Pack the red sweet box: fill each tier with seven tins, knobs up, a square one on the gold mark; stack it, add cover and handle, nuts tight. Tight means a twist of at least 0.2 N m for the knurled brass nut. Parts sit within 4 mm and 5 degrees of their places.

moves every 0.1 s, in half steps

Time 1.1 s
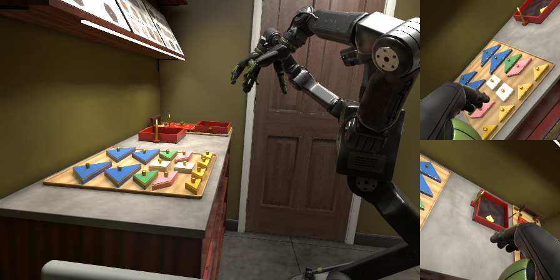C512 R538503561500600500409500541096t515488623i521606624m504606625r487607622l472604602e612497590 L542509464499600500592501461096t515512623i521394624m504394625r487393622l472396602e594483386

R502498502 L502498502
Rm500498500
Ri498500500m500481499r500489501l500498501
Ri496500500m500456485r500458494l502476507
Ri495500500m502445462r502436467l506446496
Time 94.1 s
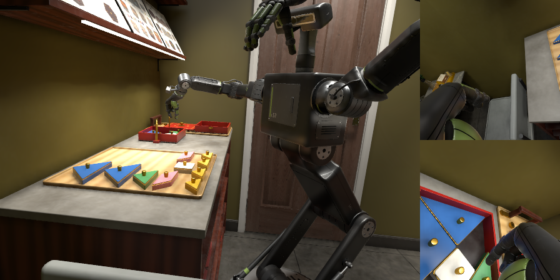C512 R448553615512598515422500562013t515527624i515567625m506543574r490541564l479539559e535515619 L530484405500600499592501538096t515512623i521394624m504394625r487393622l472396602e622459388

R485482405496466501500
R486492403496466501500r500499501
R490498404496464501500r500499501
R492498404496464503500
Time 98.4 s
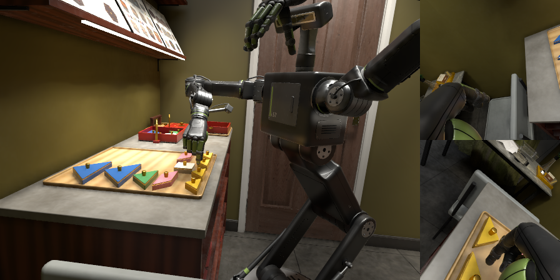C512 R492569466500600500485500401013t515527624i515567625m506543574r490540566l479540559e481511565 L530484405500600499592500538096t515512623i521394624m504394625r487393622l472396602e622458387

R501498506
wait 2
R502498502
hold
R502500502
R500504502
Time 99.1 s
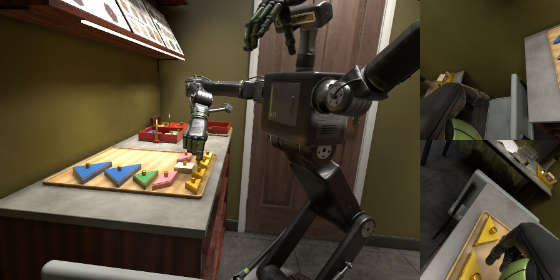C512 R492569467500600500485500401013t515527624i515567625m506543574r490540566l479540559e481511566 L530484405500600499592500538096t515512623i521394624m504394625r487393622l472396602e622458387

R499510504
R499516504500502500500
R499520504
R499520504
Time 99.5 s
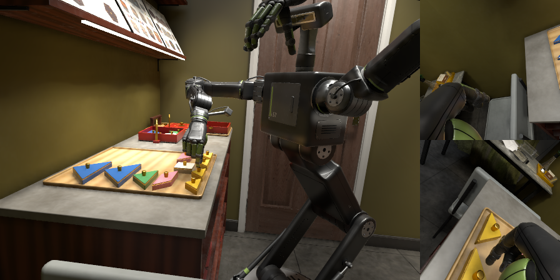C512 R491572467500600500485500401013t515527624i515567625m506543574r490540566l479540559e481513566 L530484405500600499592500538096t515512623i521394624m504394625r487393622l472396602e622458387

R501518504
R500514502
R500510502
R502506502
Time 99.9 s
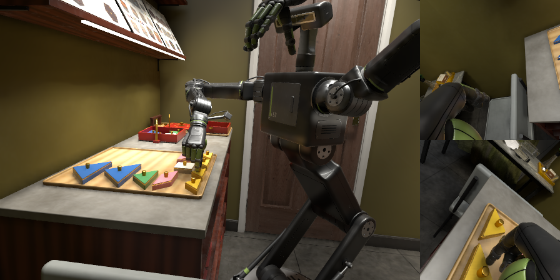C512 R491576467500600500485500401013t515527624i515567625m506543574r490540566l479540559e481515566 L530484405500600499592500538096t515512623i521394624m504394625r487393622l472396602e622458387

R502504502
hold
hold
hold
Rt500505500i500495500
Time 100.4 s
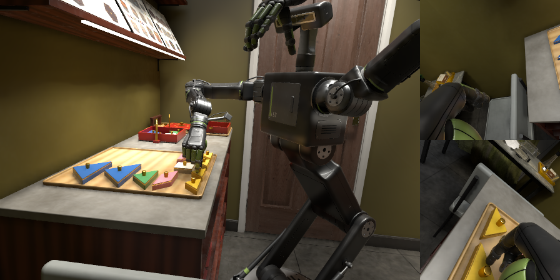C512 R491577467500600500485500401013t515527624i515567625m506543574r490540566l479540559e481516566 L530484405500600499592500538096t515512623i521394624m504394625r487393622l472396602e622458387

hold
Rt500505500
Rt500504500i501495500
Rt500504500i501495500
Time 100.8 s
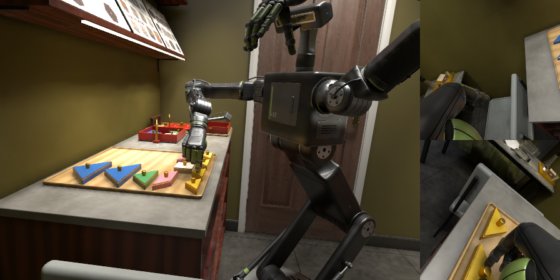C512 R491577467500600500485500401004t515533624i516561626m506543574r490540566l479540559e481516566 L530484405500600499592500538096t515512623i521394624m504394625r487393622l472396602e622458387

Rt500504500i501495500
Rt500502500i500499500
Rt500504499i500496499
Rt501508497i501491497m500500497r500500498l500500498
Rt501510496i502489496r500500497
Rt501511496i502488496m500500497l501500497
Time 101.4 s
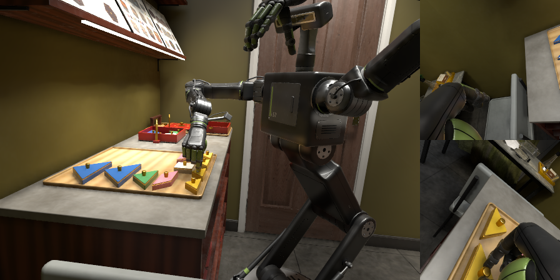C512 R491577467500600500485500401001t515534624i516558625m506543572r490540564l479540557e481516566 L530484405500600499592500538096t515512623i521394624m504394625r487393622l472396602e622458387

Rt501511497m500500497r500500497
Rm500500497r500500497l501501498
Rm500500497l500500498
Rt501512496m500500497r500500497l500500498
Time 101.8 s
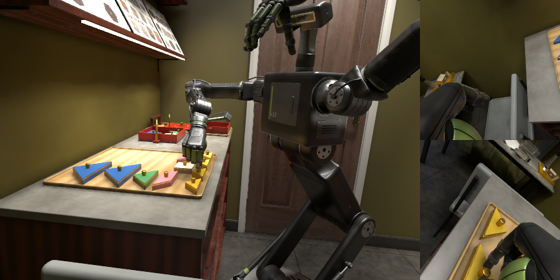C512 R491577467500600500485500401001t515535624i516558625m506544568r491540561l479540555e481516566 L530484405500600499592500538096t515512623i521394624m504394625r487393622l472396602e622458387

Rm500500497l500500498
Rm500500497r500501497l500501498
hold
Rm500500497l500501498
Rm500501498r499501499
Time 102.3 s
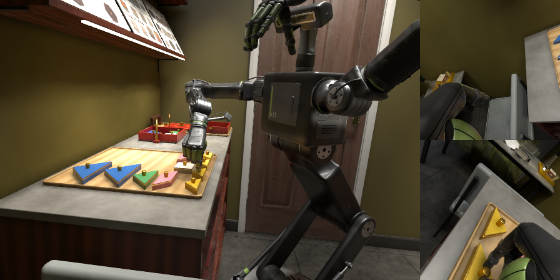C512 R491577467500600500485500401001t515535624i516558625m506544565r491541558l479541552e481516566 L530484405500600499592500538096t515512623i521394624m504394625r487393622l472396602e622458387

hold
R500490502500500502500
R500480502m500501499r500501499l500501499e498480498
R502464502e500474500
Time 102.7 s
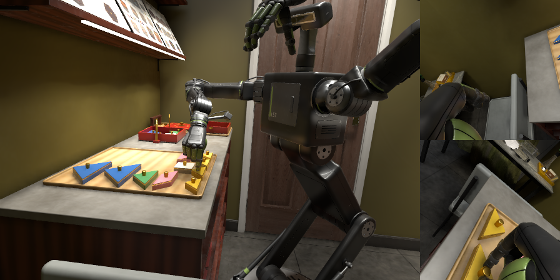C512 R491575467499600500485500401002t515535624i516558625m506545563r490541557l478541551e481514566 L530484405500600499592501538096t515512623i521394624m504394625r487393622l472396602e622459388

R503450504e501472506
R492438514 Le500496500
R481436532
R475436549
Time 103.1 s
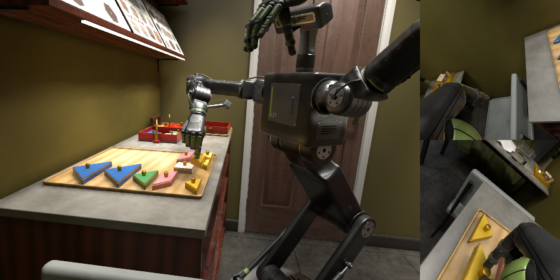C512 R490566469499600500484500401002t515535624i516558625m507545562r490542556l478542551e483508570 L530485405500600499592500538096t515512623i521394624m504394625r487393622l472396602e622459388

R465432561
R458446571e535480567
R455464577
R456480583
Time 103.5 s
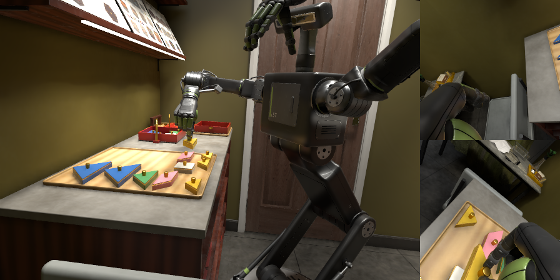C512 R480553485499600500485500401002t515535624i516558625m507545562r490542556l478542551e490505585 L530484405500600499592500538096t515512623i521394624m504394625r487393622l472396602e622459388

R457492585
R457496587
R459498589
R462498590
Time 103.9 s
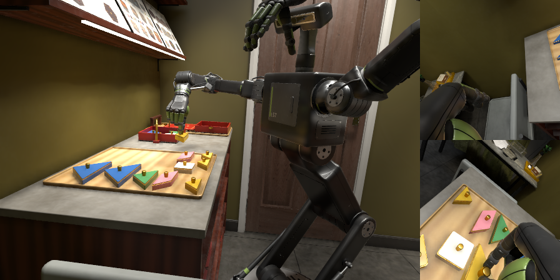C512 R471552504499600500484500401002t515535624i516558625m507545562r490542556l478542551e500508598 L530484405500600499592500538096t515512623i521394624m504394625r487393622l472396602e622459388

R466498590502502500500
R468498589
R468498591
R470498593
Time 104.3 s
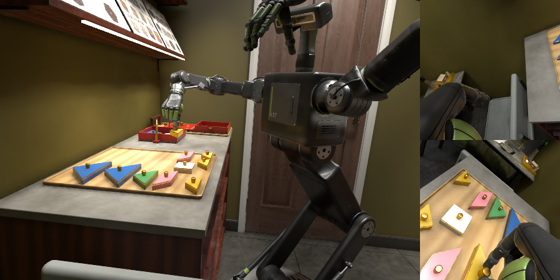C512 R464552524500600500484500401002t515535624i516558625m507545562r490542556l478542551e510510607 L530484405500600499592501538096t515512623i521394624m504394625r487393622l472396602e622459388

R474498592
R476498592
R476498592
R479498593
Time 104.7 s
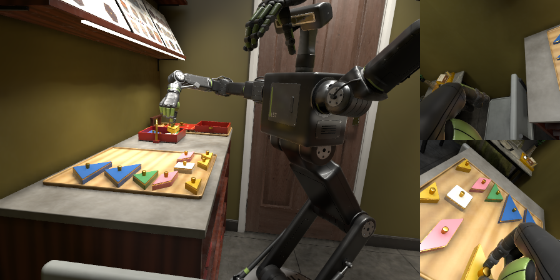C512 R458552544500600500484500401002t515535624i516558625m507545562r490542556l478542551e518511612 L530484405500600499592501538096t515512623i521394624m504394625r487393622l472396602e622459388

R483498595
R485496596
R487498596
R489498596500502500500
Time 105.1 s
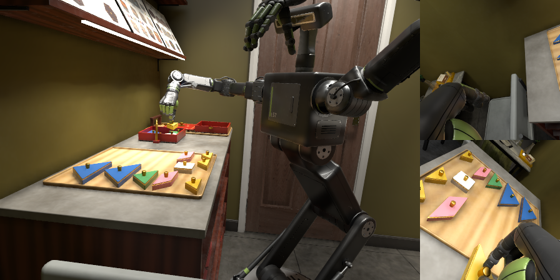C512 R454551565500600500484500401002t515535624i516558625m507545562r490542556l478542551e524512615 L530484405500600499592501538096t515512623i521394624m504394625r487393622l472396602e622459388

R491498595
R493498595
R495498594
R497502594
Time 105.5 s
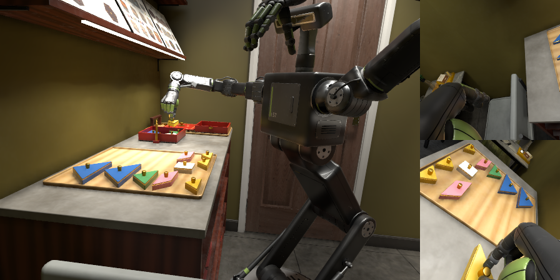C512 R453552586499600499483499401002t515535624i516558625m507545562r490542556l478542551e526512616 L530484405500600499592501538096t515512623i521394624m504394625r487393622l472396602e622459388

R501508595
R503520583
R503534562
R501542540
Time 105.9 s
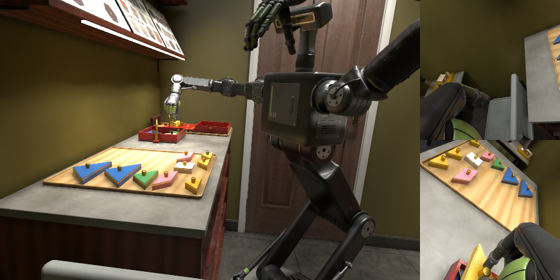C512 R453555603499600499483499402002t515535624i516558625m507545562r490542556l478542551e525512615 L530484406500600499592501538096t515512623i521394624m504394625r487393622l472396602e622459388

R500540524
R500530512
R501518506
R500506502
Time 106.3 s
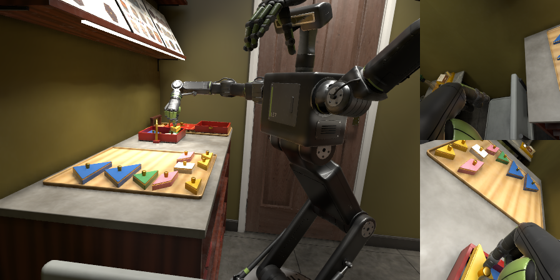C512 R453563608500600500483500401002t515535624i516558625m507545562r490542556l478542551e524512615 L530484405500600499592501538096t515512623i521394624m504394625r487393622l472396602e622459388

hold
hold
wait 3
R501498496
hold
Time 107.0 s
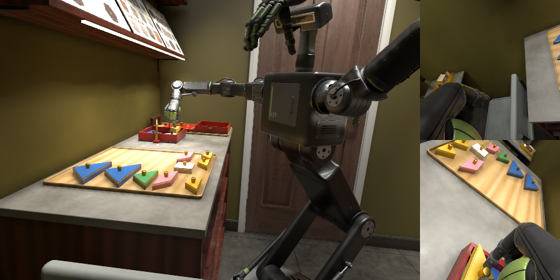C512 R453564608499600500483500401002t515535624i516558625m507545562r490542556l478542551e524512615 L530484405500600499592501538096t515512623i521394624m504394625r487393622l472396602e622459388

hold
hold
R500500498
R498504500498500498500
R498506500495500497500
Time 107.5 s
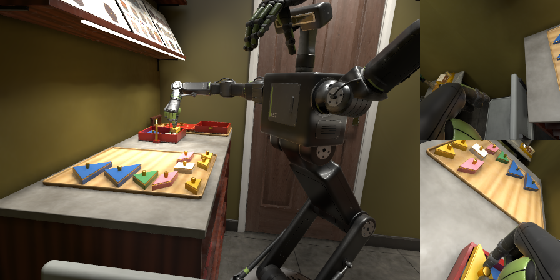C512 R453565608500600499483499402002t515535624i516558625m507545562r490542556l478542551e523513615 L530484405500600499592501538096t515512623i521394624m504394625r487393622l472396602e622459388

R498508500
R498508500498500498500
R500508500
R500508500
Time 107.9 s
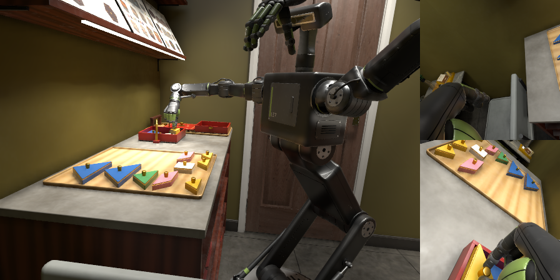C512 R452567609501600497483497402002t515535624i516558625m507545562r490542556l478542551e521513614 L530484405500600499592501538096t515512623i521394624m504394625r487393622l472396602e622459388

R500510500
R502510498
R502510498500500498500
R502508498
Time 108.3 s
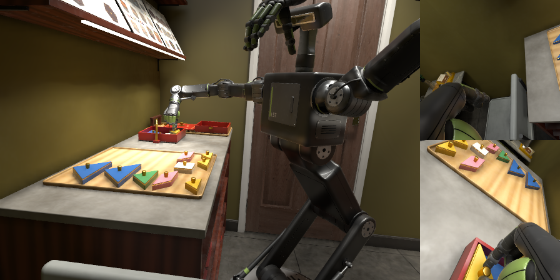C512 R452570609502600497483497402002t515535624i516558625m507545562r490542556l478542551e521513613 L530484405500600499592501538096t515512623i521394624m504394625r487393622l472396602e622459388

R502508498
R502508498
R502510498
R500510500
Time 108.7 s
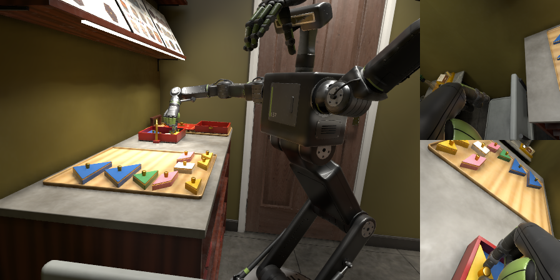C512 R452572609502600497483497402002t515535624i516558625m507545562r490542556l478542551e520514613 L530484405500600499592501538096t515512623i521394624m504394625r487393622l472396602e622459388

R500508500
R502508498
R502508498
R502506498
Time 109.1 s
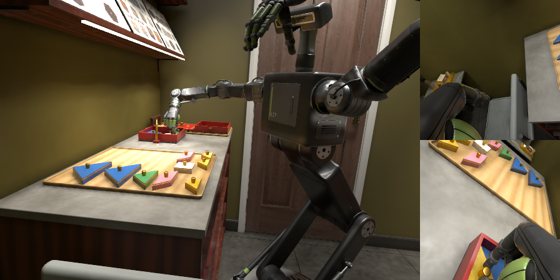C512 R452575609502600497483497402002t515535624i516558625m507545562r490542556l478542551e520514613 L530484405500600499592501538096t515512623i521394624m504394625r487393622l472396602e622459388

R502504498
R502502498
hold
R502500498
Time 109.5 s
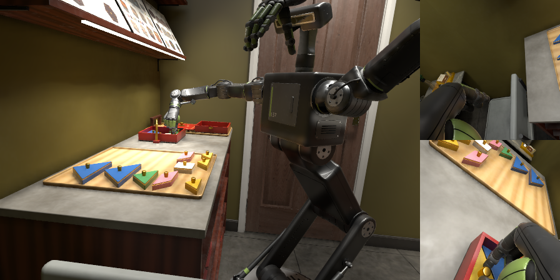C512 R452575609502600497483497402002t515535624i516558625m507545562r490542556l478542551e520514613 L530484405500600499592501538096t515512623i521394624m504394625r487393622l472396602e622459388

R502502498t501511497i502488496r500501500
hold
R500500498
hold
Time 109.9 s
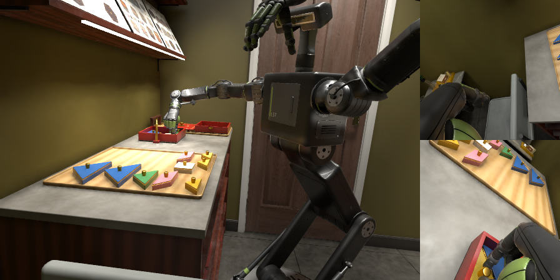C512 R452576608502600497483497402002t515535624i516558625m507545562r490543556l478542551e520514613 L530484405500600499592501538096t515512623i521394624m504394625r487393622l472396602e622459388

R502500498
hold
hold
R500498500t501509497i501490496
